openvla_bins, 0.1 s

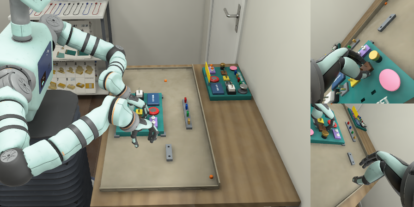R -38 125 1056, 1 81 59, 84 -33 43, 39, tips 12 14 105, 18 65 106, 4 65 105. L -68 61 1314, 3 81 59, -100 4 -1, 23, tips 13 -21 104, 18 -56 105, 4 -56 105. Base. Camera 1670, -1 -81 -59

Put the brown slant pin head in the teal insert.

128 128 128 128 128 128 122 128 128 128 128 128 128 128 128 128 129 128 128 128 128 128 24 128 128 128 128 128 128 128 128 128 128 128 128
